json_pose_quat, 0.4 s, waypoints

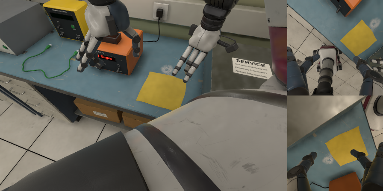R 383 -382 162, 0 0 -100, -33 94 0, 88, tips 0 -57 145, 23 103 129, 0 48 147, -23 103 129. L 440 -105 257, 4 -4 -100, -12 -99 3, 87, tips 0 57 146, 23 -103 129, 0 -48 147, -23 -103 129. Camera 125 -33 505, 52 -26 -82, -45 -89 0
{"right": {"position": [0.383, -0.382, 0.162], "rotation": [0.002, 0.167, -0.986, 0.000], "gripper": 0.088, "thumb": [0.000, -0.057, 0.145], "index": [0.023, 0.103, 0.129], "middle": [0.000, 0.048, 0.147], "ring": [-0.023, 0.103, 0.129]}, "left": {"position": [0.440, -0.105, 0.257], "rotation": [0.018, 0.998, -0.058, 0.019], "gripper": 0.087, "thumb": [0.000, 0.057, 0.146], "index": [0.023, -0.103, 0.129], "middle": [0.000, -0.048, 0.147], "ring": [-0.023, -0.103, 0.129]}}

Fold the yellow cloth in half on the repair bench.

{"right": {"position": [0.400, -0.377, 0.148], "rotation": [-0.003, 0.313, -0.950, 0.001], "gripper": 0.059, "thumb": [0.000, -0.044, 0.145], "index": [0.023, 0.102, 0.129], "middle": [0.000, 0.032, 0.147], "ring": [-0.023, 0.102, 0.129]}, "left": {"position": [0.430, -0.125, 0.229], "rotation": [0.035, 0.993, -0.111, 0.036], "gripper": 0.059, "thumb": [0.000, 0.044, 0.145], "index": [0.023, -0.102, 0.129], "middle": [0.000, -0.032, 0.147], "ring": [-0.023, -0.102, 0.129]}}
